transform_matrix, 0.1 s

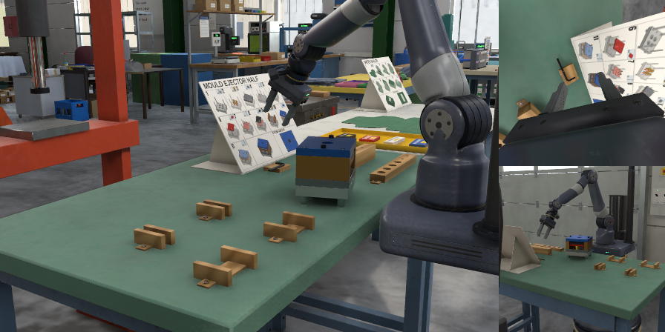R 585 -178 1026, 50 -11 -86, 86 -1 51, 60. Base. Camera -176 1190 1252, 52 -82 -23, -85 -53 -1
matrix: 0.063 0.863 0.501 0.585 0.994 -0.008 -0.111 -0.178 -0.092 0.505 -0.858 1.026; gripper: 0.060
base: 0.000 0.000 0.000

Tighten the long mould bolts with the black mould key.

done
